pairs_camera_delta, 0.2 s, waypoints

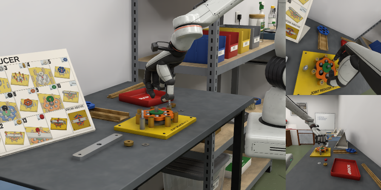R 53 16 1649, 0 97 23, -50 -20 84, 31, tips 22 30 158, 23 103 160, 9 62 105, -14 57 94, -30 56 84. Base. Camera 501, 0 -97 -24

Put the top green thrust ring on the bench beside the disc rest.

position x=-1 y=+5 z=+2 rotation rx=+0.4 ry=+0.0 rz=-0.2 thumb thumb_x=+0 thumb_y=+0 thumb_z=+0 index index_x=+0 index_y=+0 index_z=+0 middle middle_x=+0 middle_y=+0 middle_z=+0 little little_x=+0 little_y=+0 little_z=+0 | base forward=+0 left=+0 turn_left=+0.0
